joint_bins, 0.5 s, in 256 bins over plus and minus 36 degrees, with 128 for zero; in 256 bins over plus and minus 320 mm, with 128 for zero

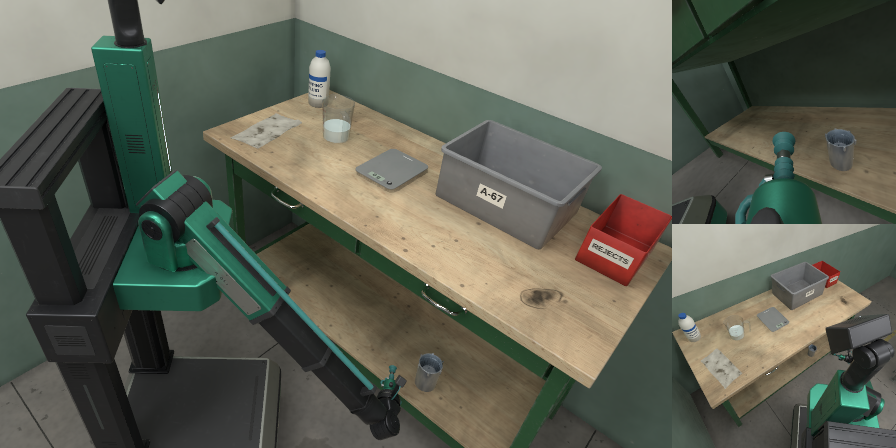R joints 24 48 169 151 82 -98 48, 637 -55 560, 23 97 -1, 97 -23 -1, 40. Torso joints 598. Camera 356 -977 1848, 6 78 -62, 100 -3 6

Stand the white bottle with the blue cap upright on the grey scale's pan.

136 154 104 104 111 122 154 255 128
